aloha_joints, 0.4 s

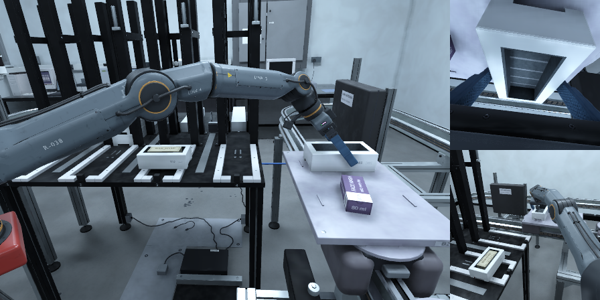R joints 14 64 35 -26 50 43, 958 -317 123, 44 -45 -77, 71 70 0, 128. Torso joints 630. Camera 186 -625 445, 60 70 -38, 75 -66 -3
[0.240, 1.116, 0.607, -0.454, 0.866, 0.753, 1.00, 0.630]

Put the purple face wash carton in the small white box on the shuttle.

[0.232, 1.050, 0.696, -0.468, 0.848, 0.776, 1.00, 0.630]
